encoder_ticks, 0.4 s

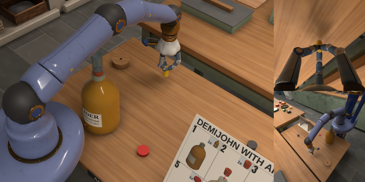R joints -1 66 -1 53 1 60 -6, 686 3 85, 1 0 -100, 100 10 1, 9, tips 0 -11 146, 11 6 146, -11 6 146. Torso joints 518. Base. Camera -231 -662 1080, 52 47 -71, 68 -73 2
2040,2799,2035,2651,2063,2732,1980,9,0,-11,146,11,6,146,-11,6,146,518,0,0,2048

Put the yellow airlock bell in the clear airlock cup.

2039,2787,2035,2650,2063,2747,1980,0,0,-6,143,3,2,142,-4,2,141,518,0,0,2048
